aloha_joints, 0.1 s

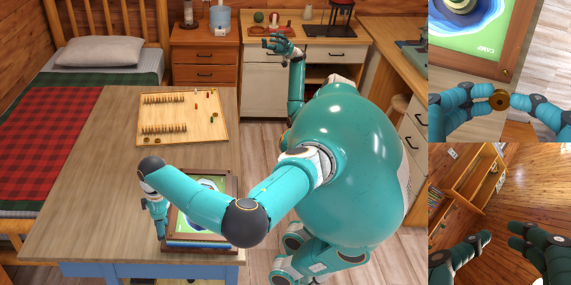R joints 45 24 67 114 -56 83 96, 380 -382 1190, 40 73 56, -88 12 47, 20, tips 0 -20 145, 12 18 147, -12 18 147. L joints 88 112 -71 114 -75 79 149, 394 448 924, -1 0 -100, -58 82 0, 17, tips 0 19 130, 12 -14 131, -12 -15 131. Torso joints 414. Base. Camera -21 974 1765, 34 -71 -62, -90 -43 0
[1.540, 1.948, -1.235, 1.988, -1.309, 1.382, 2.608, 0.13, 0.000, 0.019, 0.130, 0.012, -0.014, 0.131, -0.012, -0.015, 0.131, 0.779, 0.415, 1.162, 1.998, -0.981, 1.454, 1.681, 0.16, 0.000, -0.020, 0.145, 0.012, 0.018, 0.147, -0.012, 0.018, 0.147, 0.414, 0.000, 0.000, 0.000]

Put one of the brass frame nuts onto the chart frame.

[1.537, 1.950, -1.234, 1.984, -1.312, 1.388, 2.619, 0.01, 0.000, 0.016, 0.128, 0.012, -0.012, 0.130, -0.012, -0.010, 0.129, 0.779, 0.414, 1.162, 1.998, -0.981, 1.454, 1.681, 0.16, 0.000, -0.020, 0.145, 0.012, 0.018, 0.147, -0.012, 0.018, 0.147, 0.414, 0.000, 0.000, 0.000]
